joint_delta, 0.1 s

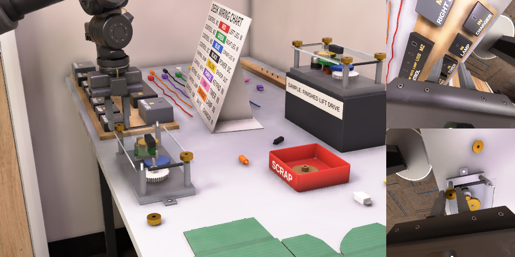R joints 109 17 -109 128 -69 7 106, 400 -120 889, 0 0 -100, 100 6 0, 24. L joints 119 29 -111 125 -70 17 -66, 434 192 953, 0 0 -100, -94 -33 0, 35. Torso joints 655. Base. Camera 251 -1207 1272, 27 90 -35, 95 -30 -3

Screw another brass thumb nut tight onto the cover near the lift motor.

R498503506505494500780496 L501500501501500501502500 B500500500
